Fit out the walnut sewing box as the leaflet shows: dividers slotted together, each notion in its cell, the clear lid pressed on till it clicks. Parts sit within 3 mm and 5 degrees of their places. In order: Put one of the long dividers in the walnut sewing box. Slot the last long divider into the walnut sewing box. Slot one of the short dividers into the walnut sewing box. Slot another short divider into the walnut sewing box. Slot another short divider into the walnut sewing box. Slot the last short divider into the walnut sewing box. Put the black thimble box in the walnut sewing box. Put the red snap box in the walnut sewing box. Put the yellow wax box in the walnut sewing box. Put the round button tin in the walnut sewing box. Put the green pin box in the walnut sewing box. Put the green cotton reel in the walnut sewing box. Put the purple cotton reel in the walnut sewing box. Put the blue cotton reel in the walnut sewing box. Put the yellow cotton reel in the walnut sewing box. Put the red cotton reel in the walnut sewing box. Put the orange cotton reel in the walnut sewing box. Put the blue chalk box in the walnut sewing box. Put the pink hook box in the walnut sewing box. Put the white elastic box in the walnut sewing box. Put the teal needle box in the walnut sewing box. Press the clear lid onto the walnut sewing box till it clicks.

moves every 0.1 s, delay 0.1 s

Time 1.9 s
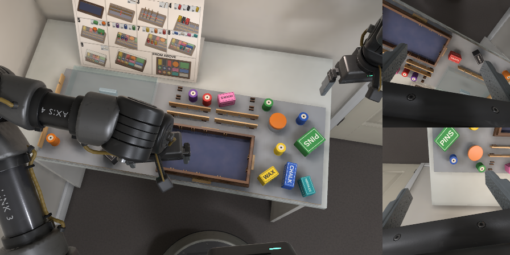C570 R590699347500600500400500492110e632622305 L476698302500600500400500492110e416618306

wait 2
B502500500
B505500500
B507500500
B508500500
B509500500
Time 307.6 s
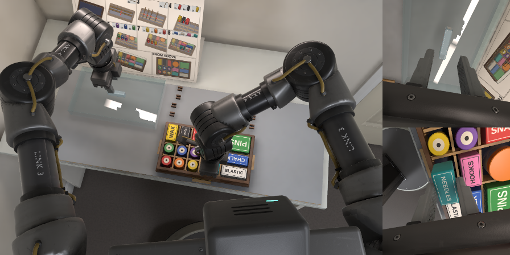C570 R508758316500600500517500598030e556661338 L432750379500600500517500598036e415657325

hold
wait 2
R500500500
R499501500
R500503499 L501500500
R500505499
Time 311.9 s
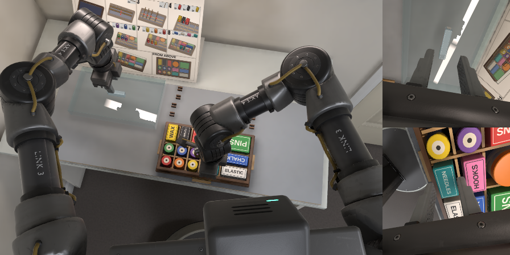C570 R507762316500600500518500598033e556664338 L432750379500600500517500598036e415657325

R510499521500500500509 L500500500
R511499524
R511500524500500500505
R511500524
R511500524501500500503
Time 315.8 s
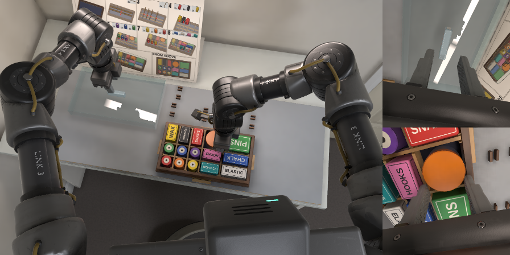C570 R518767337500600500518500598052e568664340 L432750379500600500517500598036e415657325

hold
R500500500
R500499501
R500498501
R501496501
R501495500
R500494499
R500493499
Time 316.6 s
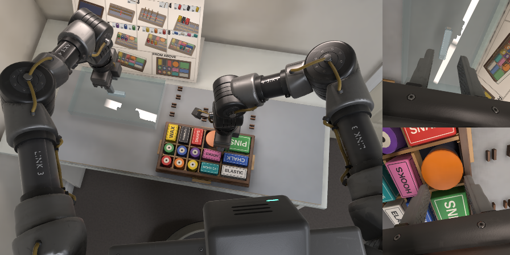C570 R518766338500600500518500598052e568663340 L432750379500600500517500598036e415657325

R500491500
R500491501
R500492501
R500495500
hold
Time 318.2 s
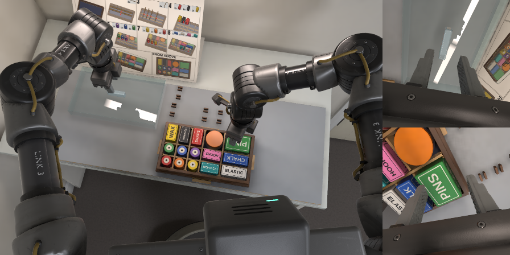C570 R530758341500600500546500589060e582658341 L432750379500600500517500598036e415657325

R524498506500518500500
R523500506500518500500
R522500506500518500500
R522501506500519500500
R521501506500519500506
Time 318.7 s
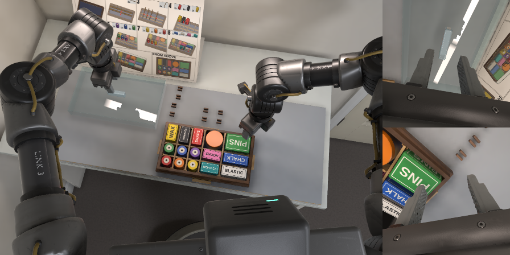C570 R542757344500600500573500569061e595658339 L432750379500600500517500598036e415657325

R521502506500518500500e518499496
R521501506500518500504
R521501506500518500500
R521500506500519500500
R521501506500519500500 L500500499
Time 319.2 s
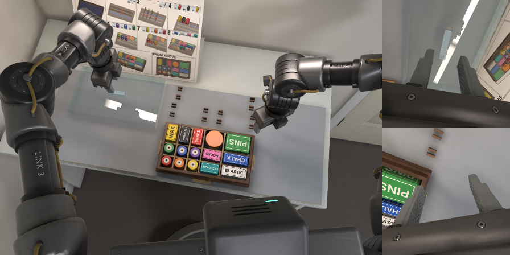C570 R553758347500600500591500541065e605658336 L432750379500600500517500598036e414658325

R521501506500518500500
R521501506500518500500
R521501506500519500503
R521501506500519500500
R522502506500518500504
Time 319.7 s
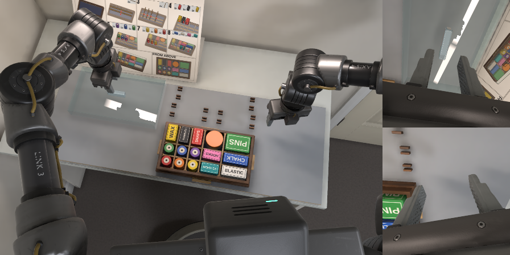C570 R564758350500600500600500508065e614659333 L432750379500600500517500598036e414658325

R522502506500518500500
R520501506500518500500
R518501506500516499500
R516501505500514499500
R512500504500510500500
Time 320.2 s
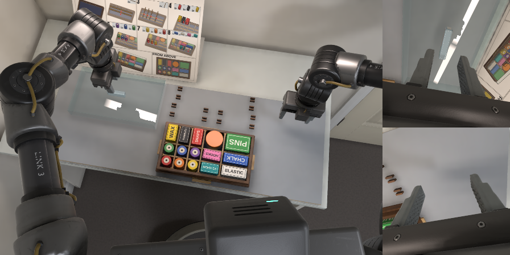C570 R575759354500600500597500476069e622660329 L432750379500600500517500598036e414658325

R507500502500506500500
R504500501500503500500
hold
hold
hold
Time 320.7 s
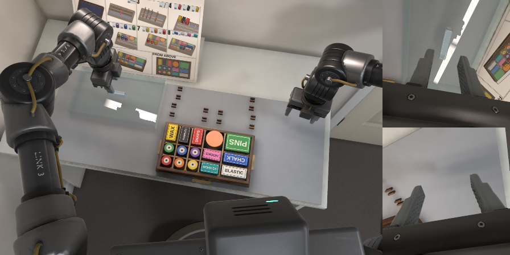C570 R579759355500600500594500466069e624661328 L432750379500600500517500598036e414658325

L500504500500500500503
L501509499
L501515499
L500518499500501500495
L500521499
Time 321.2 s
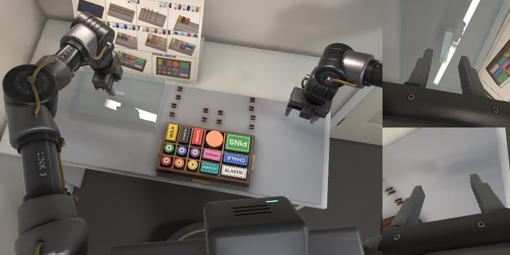C570 R578759355500600500594500466069e624661328 L432755379500600500518500598039e415660325

L500521499500500500495
L500518500
L500514500
L500511500
L499510500
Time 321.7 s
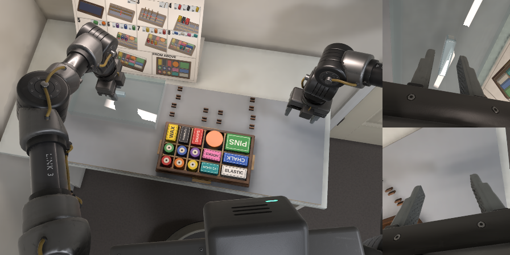C570 R578759355500600500594500466069e624661328 L432764379500600500518500598034e418667326

L500507500
L500505500501500501503
hold
L500501500500500500500
L499501499500500500495
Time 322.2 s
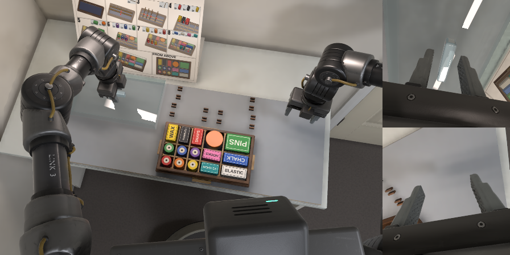C570 R578759355500600500594500466069e624661328 L432767379500600501518500598037e419669325

hold
L500501500500500500500
L500501500
hold
hold
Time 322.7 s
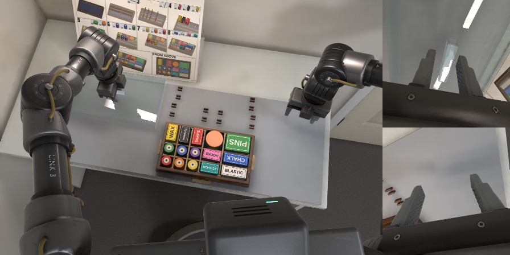C570 R578759355500600500594500466069e624661328 L432767379500600500518500598032e419669325

L501501501500500500468
hold
L500501501
hold
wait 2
L499499499
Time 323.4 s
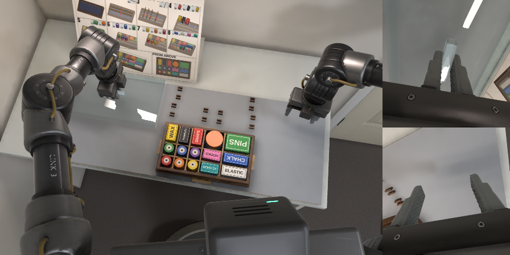C570 R579759355500600500594500466069e624661328 L432767379500600500518500598014e420669326

L499496499
L499491500
L500485500
L501481499
L501478499
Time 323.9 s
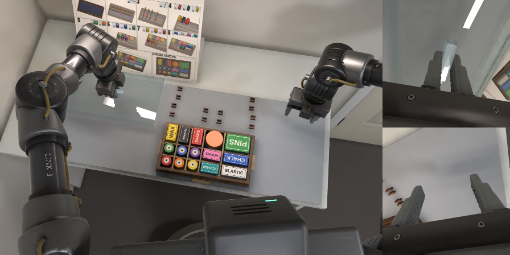C570 R578759355500600500594500466069e624661328 L432763379500600500518500598014e417667325

L500478499
L501479500
L505483496
L511486493
L518490487e495491499
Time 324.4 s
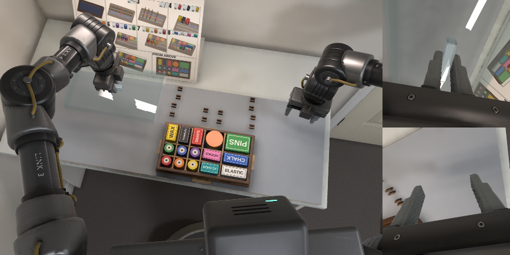C570 R578759355500600500594500466069e624661328 L433753378500600501518499598014e414660325

L524494484
L528497481
L530499479
L531499479
L531499479
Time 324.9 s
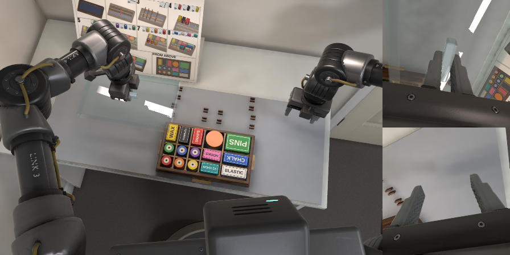C570 R578759355500600500594500466069e624660328 L447751369500600501518499598014e412658324

L531499479e510492505
L530499479
L531499479
L532499479
L531499478
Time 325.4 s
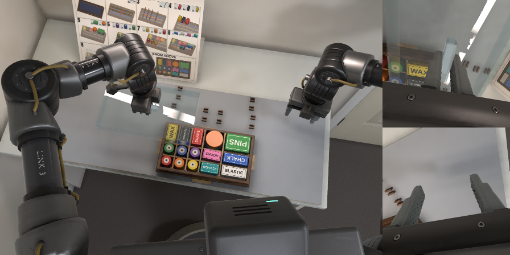C570 R579759355500600500594500466069e624661328 L463751358500600501518499598014e417657326

L530499479
L531499479e519497505
L532498479e523490506
L532499479
L531500479
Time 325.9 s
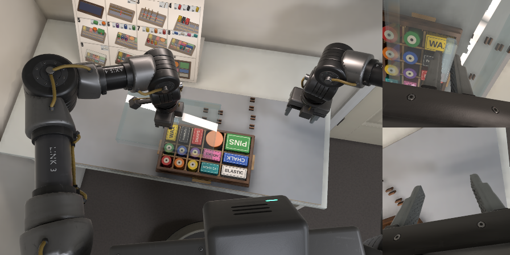C570 R578759355500600500594500466069e624660328 L479750347500600501518499598014e426656329

L531499480
L530499480e525500503
L530499479e528497503
L531499480e530491503
Re499500501 L529501481
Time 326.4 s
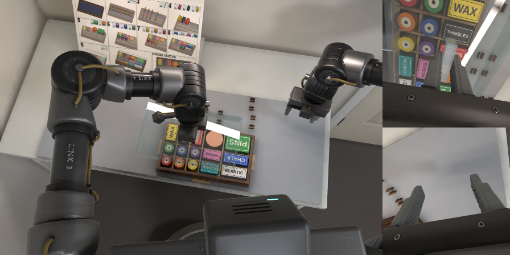C570 R578759355500600500594500466069e624660328 L495750336500600500518500598014e439656331

L526501483
L520502487
L512507490
L505508495
R499499500 L501510498500499500500
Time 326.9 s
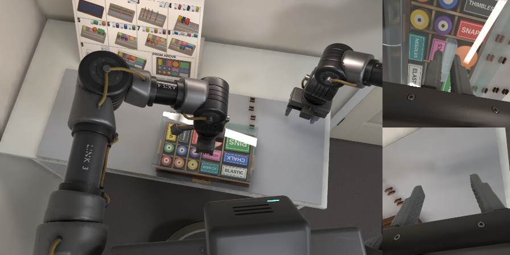C570 R579759355500600500594500466069e624660328 L505753329500600500518500598014e451656331

L500510500
L500508499
L500505499
L501503500
hold
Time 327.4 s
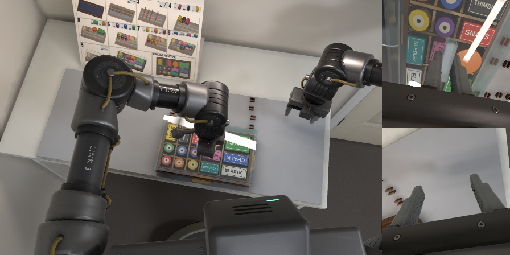C570 R578759355500600500594500466069e624660328 L506757329500600500517500598014e452660331

R501500500 L500500500
hold
hold
R499500499
hold
L500500500
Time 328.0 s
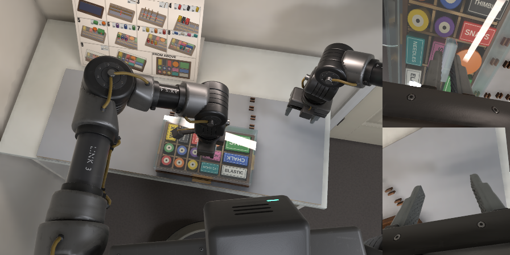C570 R579759355500600500594500466069e624660328 L506757329500600500517500598014e452661331

hold
L500501500
L500502500
L500503500
L500503500
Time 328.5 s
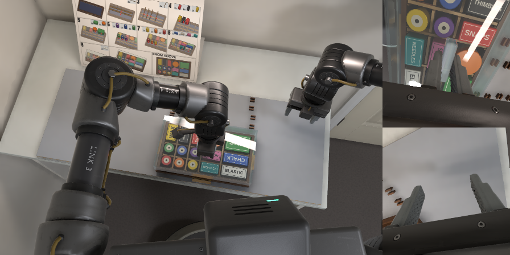C570 R578759355500600500594500466069e624660328 L506758329500600500517500598014e452661330

L500503500
L500503500
R500499500 L500504499
L500504499
L499504500
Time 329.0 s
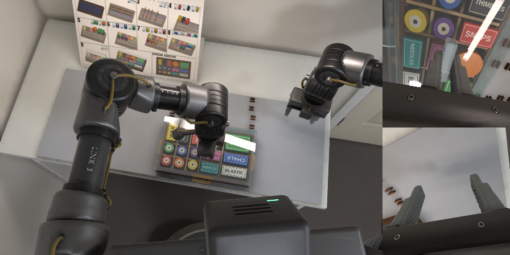C570 R578759355500600500594500466069e624660328 L506760329500600500517500598014e452663330

R500500500 L499504500
L500503500
L500502500
hold
hold
L499501500
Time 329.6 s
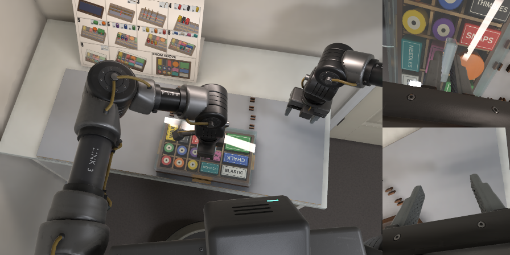C570 R578759355500600500594500466069e624660328 L506762329500600500517500598014e452664330

L499502500
L499504500
L500505500
L500507500
L500508500
L500510500
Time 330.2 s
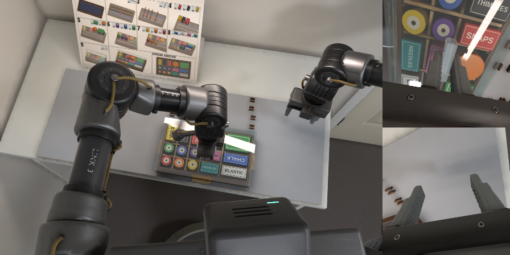C570 R578759354500600500594500466069e624660328 L506762329500600500517500598014e453664330

L500511500
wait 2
L500509500
L500508500
L500505500
L500503499
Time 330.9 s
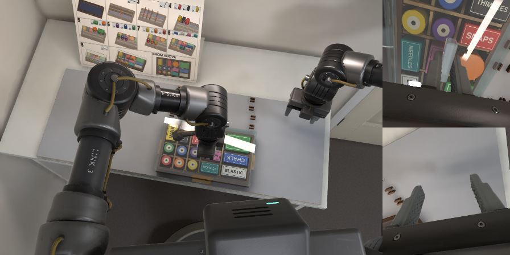C570 R578759354500600500594500466069e624660328 L506762329500600501517500598014e453665330

L500501500
L500499500
L500498500
L500497500
hold
L500496499
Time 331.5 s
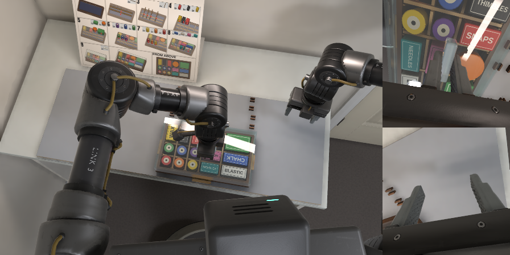C570 R578759355500600500594500466069e624660328 L506762329500600500517500598013e452665330

hold
hold
hold
L500498500
L500496500
L500493500
